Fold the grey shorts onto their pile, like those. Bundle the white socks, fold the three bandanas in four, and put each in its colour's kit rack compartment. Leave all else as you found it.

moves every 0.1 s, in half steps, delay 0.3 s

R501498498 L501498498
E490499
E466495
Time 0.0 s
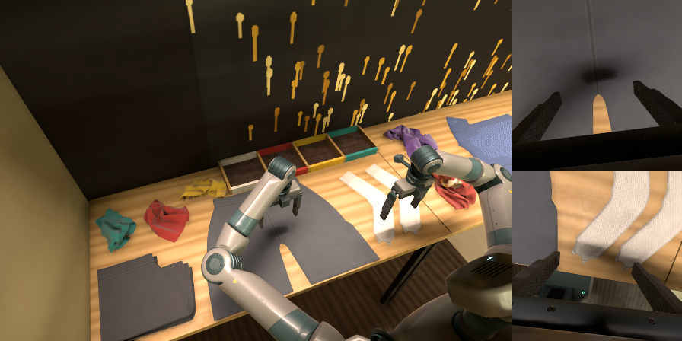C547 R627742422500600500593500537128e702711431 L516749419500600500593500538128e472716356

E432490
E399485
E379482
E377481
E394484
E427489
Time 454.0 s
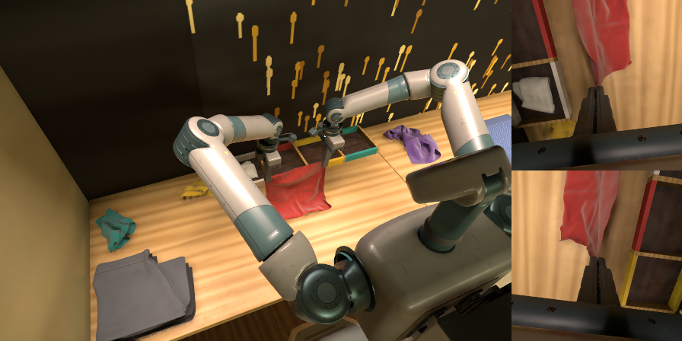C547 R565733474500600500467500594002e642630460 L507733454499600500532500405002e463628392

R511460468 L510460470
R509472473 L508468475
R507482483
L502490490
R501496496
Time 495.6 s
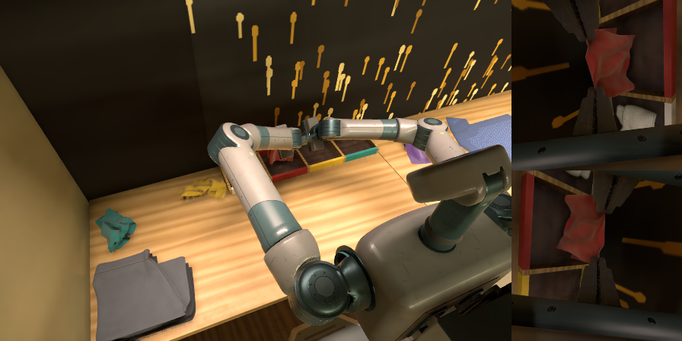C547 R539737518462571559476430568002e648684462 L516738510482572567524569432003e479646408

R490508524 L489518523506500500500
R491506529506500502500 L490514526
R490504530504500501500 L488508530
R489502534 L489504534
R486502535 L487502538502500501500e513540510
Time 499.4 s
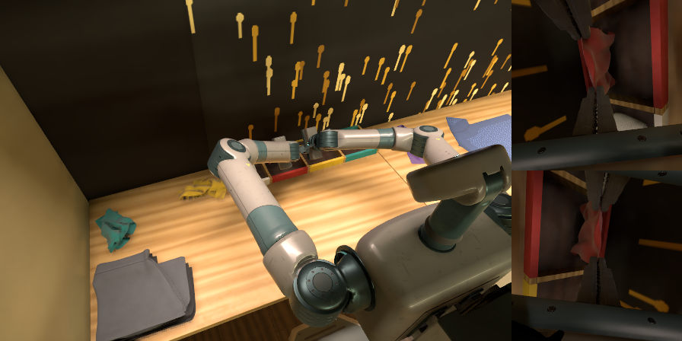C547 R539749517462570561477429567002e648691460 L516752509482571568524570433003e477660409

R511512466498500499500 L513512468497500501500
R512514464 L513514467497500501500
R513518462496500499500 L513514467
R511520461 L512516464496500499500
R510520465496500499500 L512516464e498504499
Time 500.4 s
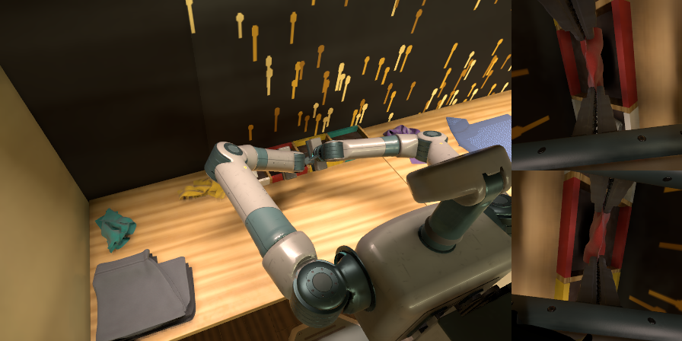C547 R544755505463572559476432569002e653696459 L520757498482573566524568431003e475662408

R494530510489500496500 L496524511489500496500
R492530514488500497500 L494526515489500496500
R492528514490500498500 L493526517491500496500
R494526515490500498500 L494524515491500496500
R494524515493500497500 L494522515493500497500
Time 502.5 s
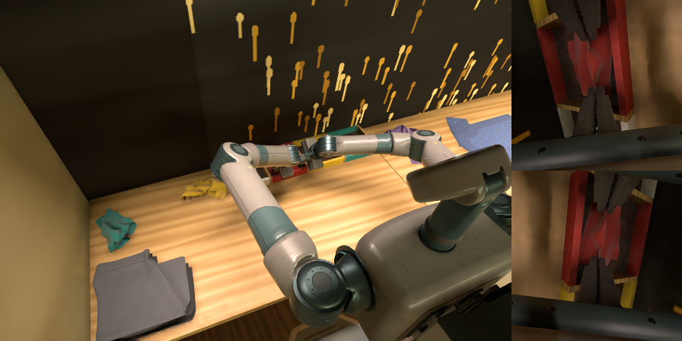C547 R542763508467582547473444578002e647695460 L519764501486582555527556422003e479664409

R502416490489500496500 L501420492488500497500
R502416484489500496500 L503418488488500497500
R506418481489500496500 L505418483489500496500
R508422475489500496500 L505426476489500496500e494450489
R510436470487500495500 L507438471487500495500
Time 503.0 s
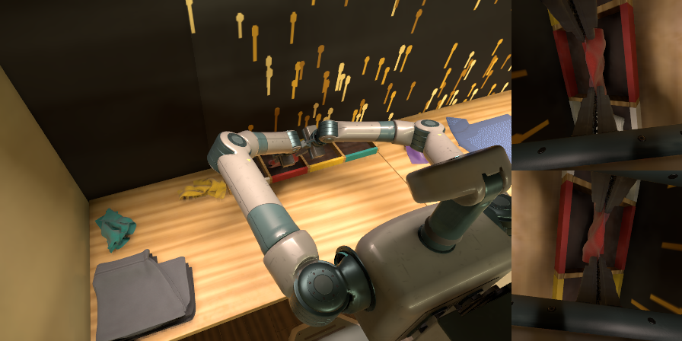C547 R542749508469585543472449581002e647685462 L519751501488586550528552419003e478653409

R511448461487500495500 L510450463487500495500
R516460448485500494500 L518464449484500496500
R523468438483500493500 L523472436485500494500
R524480430483500493500 L524482428483500495500
R524492430483500493500 L524492428483500493500
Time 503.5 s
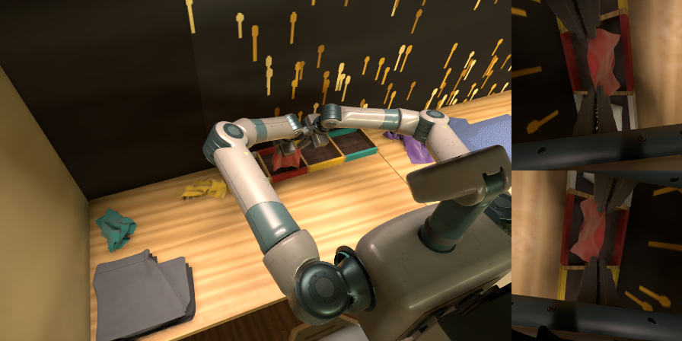C547 R544735504471589536471456585002e647676464 L520737497491590543529544415003e477643406

R521508437485500494500 L520508433483500495500
R518522449485500494500 L519524443485500494500e497510501
R514530460487500495500 L514532454489500496500
R510530470 L511532468491500496500
R506520479494500498500 L506520479
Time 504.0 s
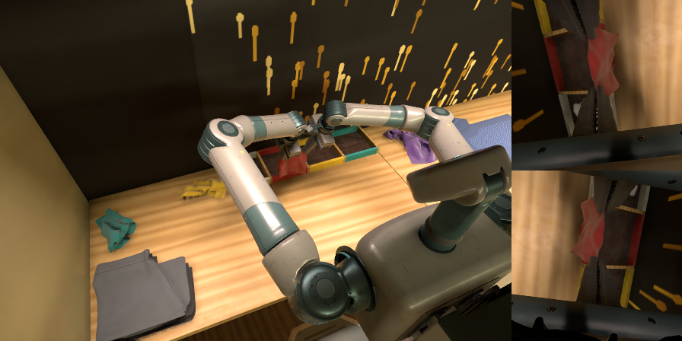C547 R548731491474593527469466589002e649674464 L525734484494594534531534411003e474639404

L503510488
hold
hold
hold
hold
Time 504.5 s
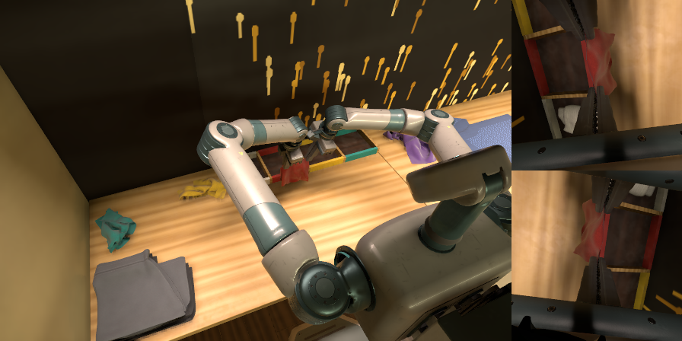C547 R550737486477595521469472591002e650677464 L527739478496596528531528409003e473641404

hold
hold
hold
hold
hold
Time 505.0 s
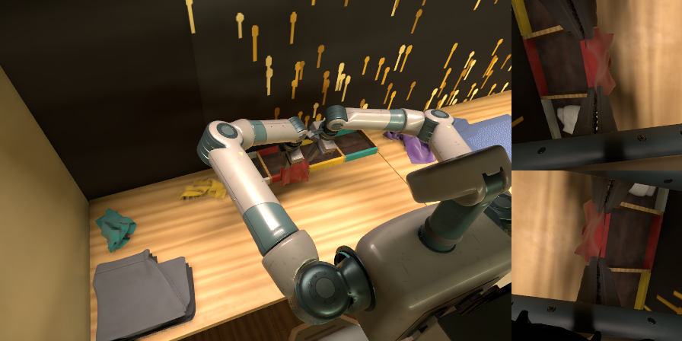C547 R550737486477595521469472591002e650677464 L527739478496596528531528409003e473641404

hold
hold
hold
hold
R501498498
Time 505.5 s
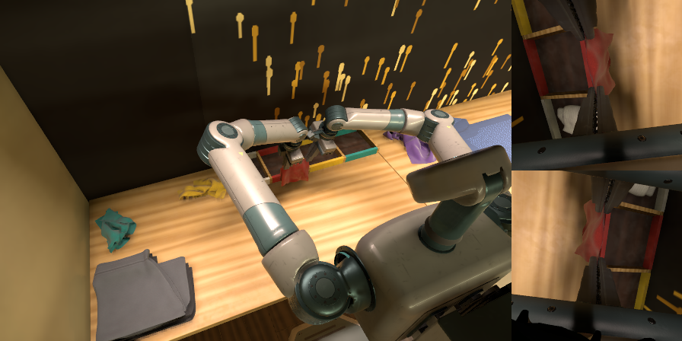C547 R550737486477595521469472591002e650677464 L527739478496596528531528409003e473641404

R499502502 L499504502
R498506506 L498508506
R495514513 L496516511
R493518517499498502500 L492522514
R491522522e489508500 L490526520500498500500
R490524526 L490526524
R489524528502500501500 L491524529
R488524530 L489522532502500501500
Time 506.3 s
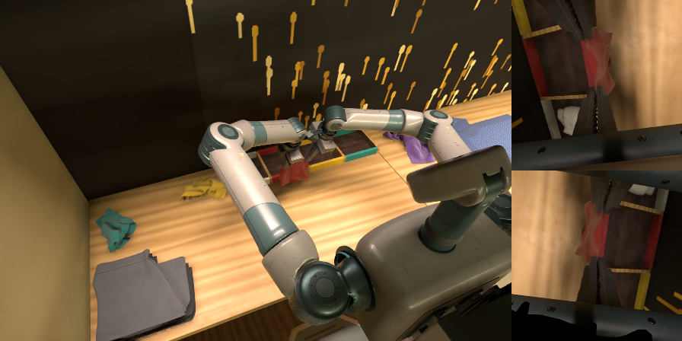C547 R549738488477595521468473591002e650678463 L526742480496596528531527409003e474643405

R487522532 L486520535
R486520535502500501500 L486518535504500501500
R485520537 L487518533
R485520537504500501500 L487514532
R486520535 L487514532e519522512
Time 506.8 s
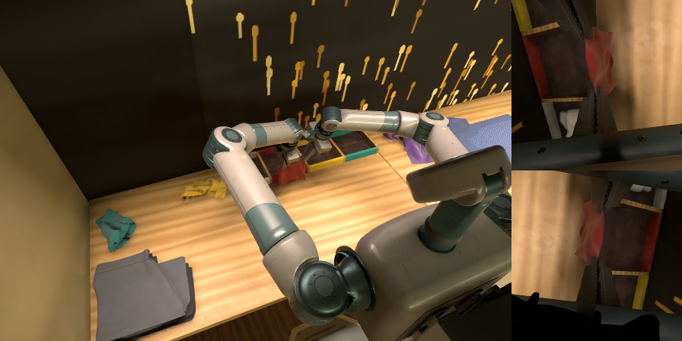C547 R547744494476595520468472591002e647679463 L524747486496596528532528409003e476648407

R489520534 L486516531502500501500
R489522532 L485520533
R490524530502500501500 L485522533504500501500
R490526530 L487524532
R488526530504500501500 L491524529
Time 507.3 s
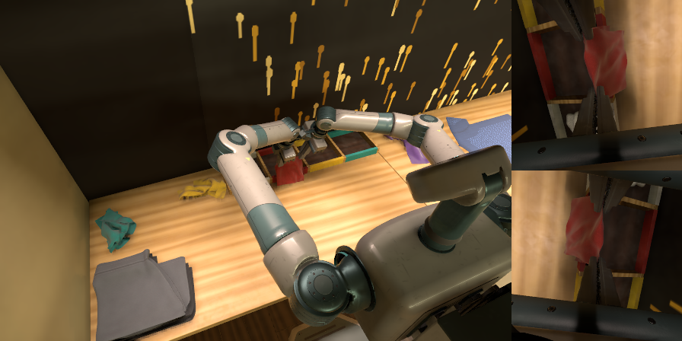C547 R545748501475595522468471590002e643682463 L522750493495596529532529410003e479653409

R488526530 L491524529
R490526530 L491524529502500501500
R490526530 L488526530
R487526532502500501500 L488526530504500501500
R487526532 L486524531
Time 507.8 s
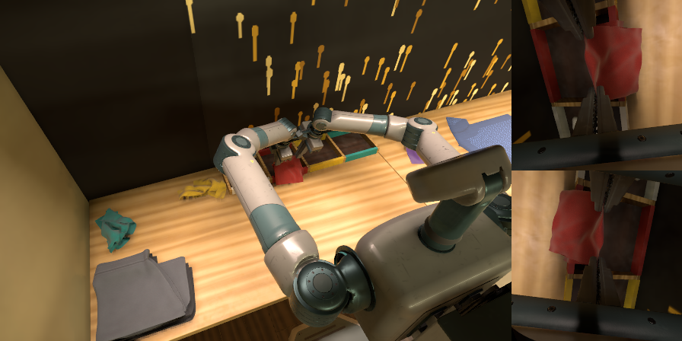C547 R543753508475594523468470590002e639684463 L519755499495595530532530410003e482658411

R487524532504500501500 L488524530
R486524529 L487520532504500501500
R488522530 L490522530
R489522532 L487520532
R487520533504500501500 L489520532
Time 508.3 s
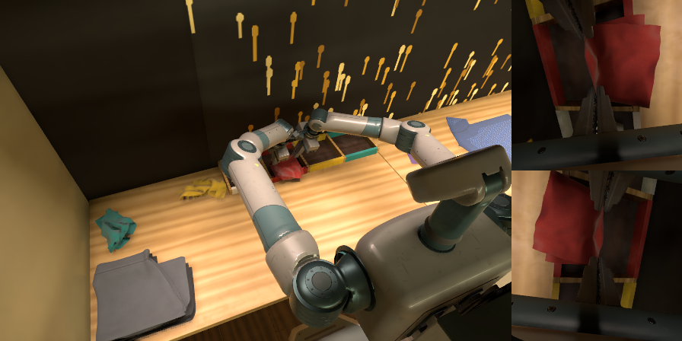C547 R540759514475594523469469590002e634687462 L517761506494595531531531410003e486665413

R487520533 L489520532
R487520532 L487520533
R488518530 L489518532
R491514527 L486514529
R493510523 L491512522
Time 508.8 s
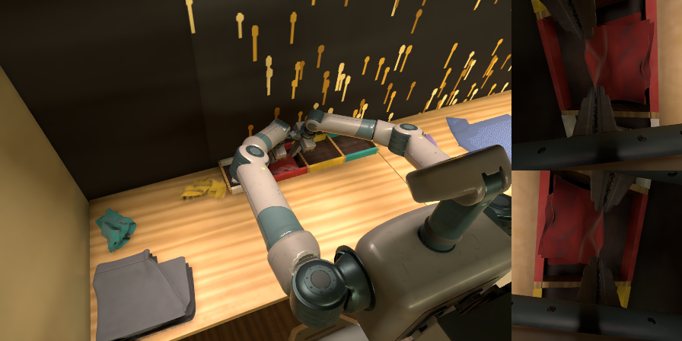C547 R537764522474593525469467589002e627690461 L514766513494595531531532410003e494674415

R494506519 L491508516
L497504507502500501500
hold
hold
hold
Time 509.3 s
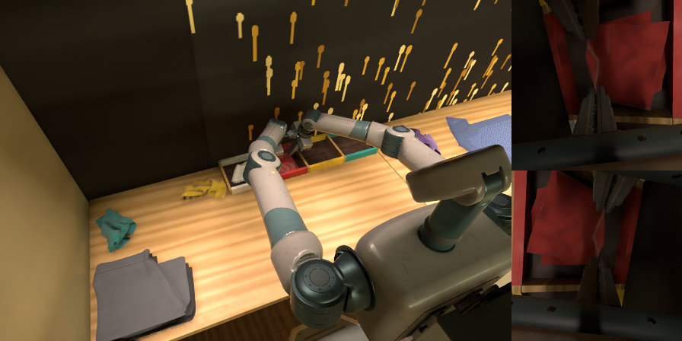C547 R536767527474593525469467589002e622691460 L513769519494595532531532411003e502679417

hold
hold
hold
R499496497 L499496491
hold
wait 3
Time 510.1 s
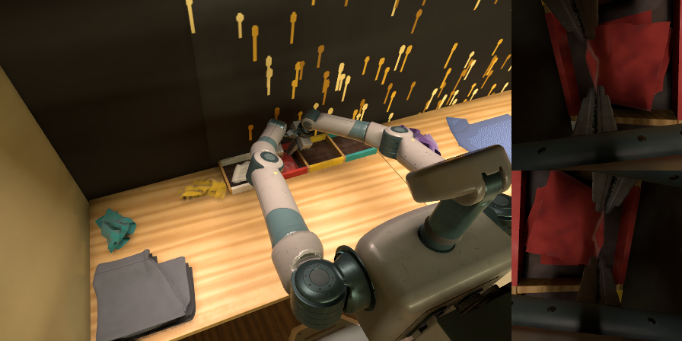C547 R536768528474593525469467589002e621691460 L512769520494594532531532411003e503680417

R500500496 L500496496
R499502497501500498500 L500496496503500499500
R497504497503502499500 L499498497504500500500
R496506499504502500500 L498498499506500500500
R496506499 L497498501506502502500
R498504499504500500500
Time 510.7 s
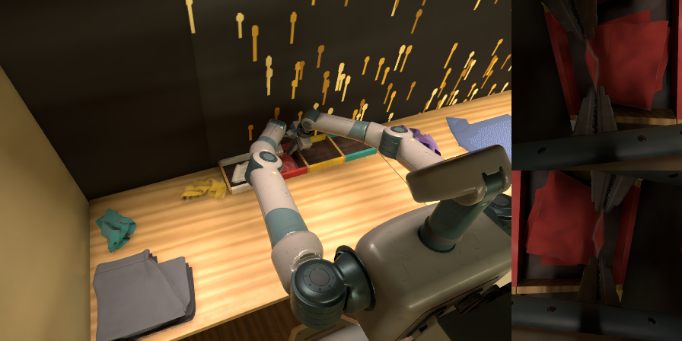C547 R535768528474593525469467589002e621691459 L512769520494594532531533411003e502680417

hold
L500498496502500501500
hold
hold
R501498496 L500496496
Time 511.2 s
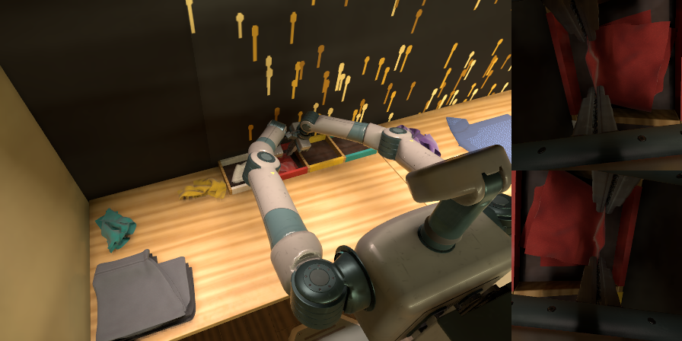C547 R535769528474593528469465589002e620692459 L512769520493593535530535412003e501679416

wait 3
R501498496
hold
hold
R500496500500500500516 L498496499500500500516
R499494504 L497494501
R498492506 L498494506
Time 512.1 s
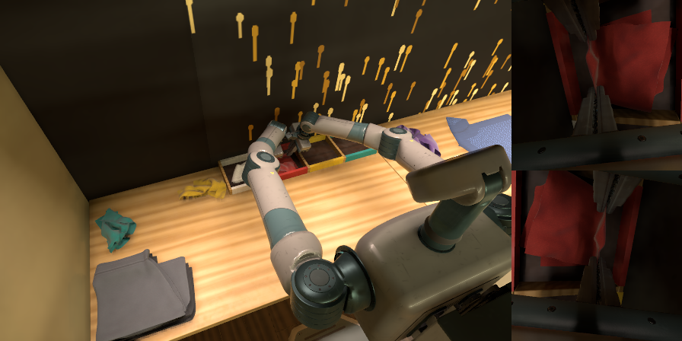C547 R535769528474593528469465588002e620692459 L512769520493593536530536412003e500679416

R498492506 L498494506
R497494503
R497494501502500501500 L500494500
R498490499504500501500e496494500 L499490497504500501500
R500482500507500503500 L498482499506500502500
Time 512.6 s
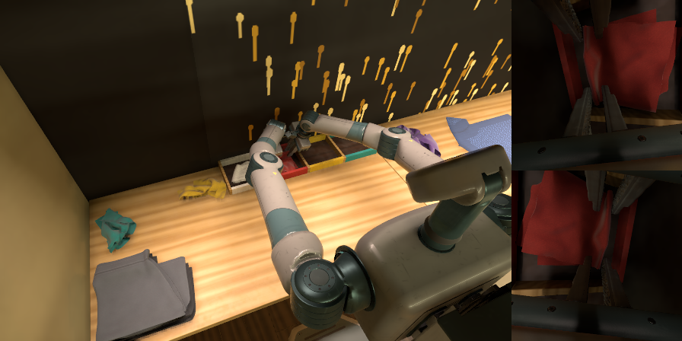C547 R535769530474593528469465588018e619692459 L511769522493593535531536412019e503680417

R502472501511500504500 L497472501509500504500e479476498
R501464503512500507500 L500464500514500503500e468466498
R502456505514500508500 L500456500516500504500e466458499
R500448504513500505500 L498450499514500503500
R501446503511500504500 L496448499512500503500
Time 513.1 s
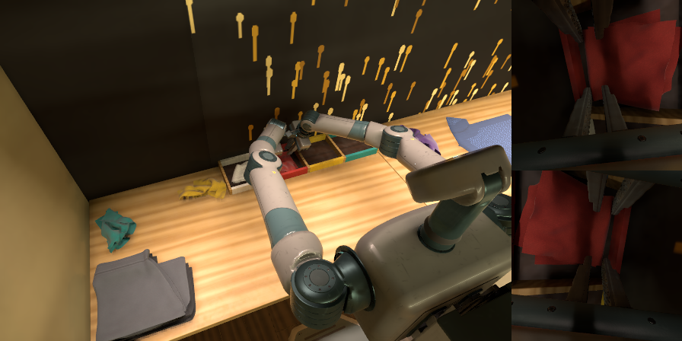C547 R534766530473591532470461587018e621690460 L511767523492592538530539413019e502679417

R500448500 L498448495
R505450498 L497450490502500501500
R509452493500500500500 L499450487
R513452488498500499500 L497452481
R517452485 L494452476496500499500
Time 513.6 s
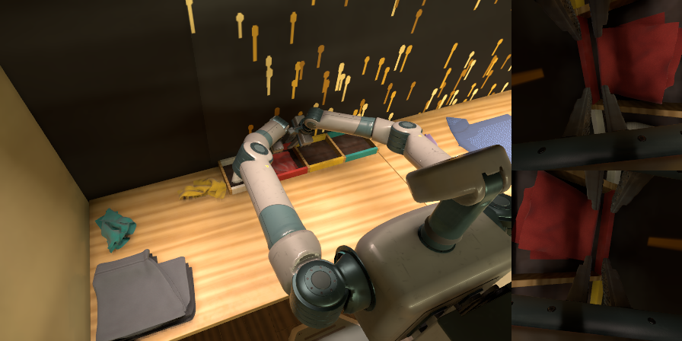C547 R535756532470587538472453584018e628686462 L511757523490588546529547416019e493668415

R523454481496500499500 L494452467
R530456478 L492454460496500499500
R535460473496500499500 L491454453496500499500e462456483
R539462472496500499500 L490458449e459458479
R540466469 L489462446496500499500e459458477
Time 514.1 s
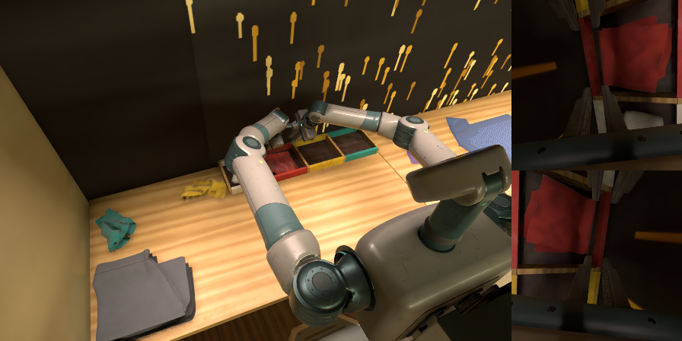C547 R538748530470588537471454584018e632683463 L510749520490589544529545416019e489662414

R540470469496500499500 L487468445e461464478
R534478468 L491476453496500499500
R530484473e530488501 L492480460
R518490481
R511494489
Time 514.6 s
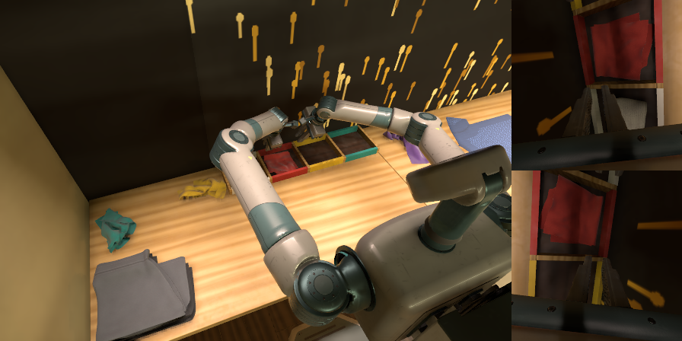C547 R545742524471589536471456585018e641679464 L508741511491590543530544415019e480652409

hold
L500498496
hold
hold
hold
hold
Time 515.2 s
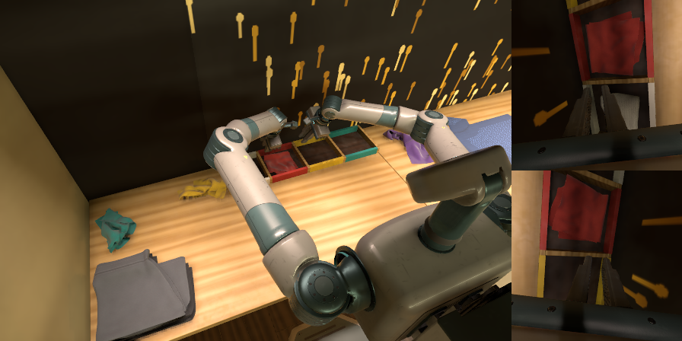C547 R548740522471589535471457586018e646678464 L507740507491590542530543415019e476649407

R499496497 L500498500
R498496499
hold
L501498498
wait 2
R503494493497498501500 L495496491499496497500
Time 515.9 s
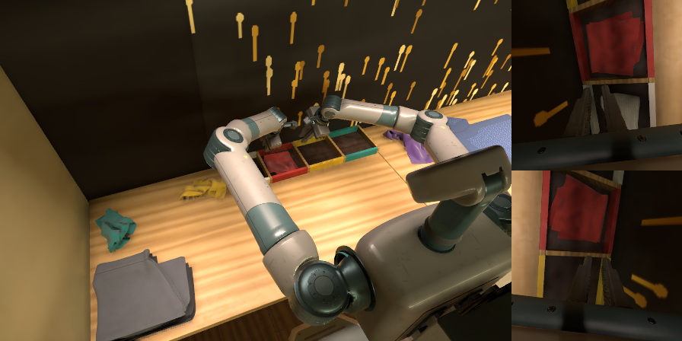C547 R548740522471589535471457586018e646677464 L507740507491590542530542415019e476649407

R505492487495498502500 L489494485500488496500
R508486480491498505500 L480490475499478493500
R509482473489498506505 L474488468497470490500
R510480465486498507500 L466486461496464488500
R509478461484496509500 L461486457495460485500
R510478459483496510500 L458486453495456485500
R511476457482496512500 L456488453495454485500e473488481
